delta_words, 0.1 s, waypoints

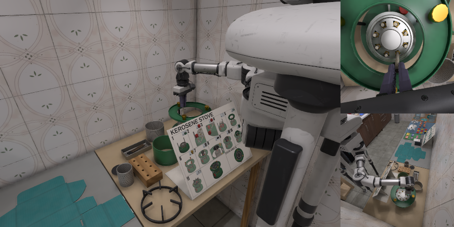R 52 468 1018, 0 100 0, -68 0 -73, 8. Base. Camera 671, -2 45 89, 100 5 0

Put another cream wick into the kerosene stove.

R down 8 tipaway 0 close 3 B500500500
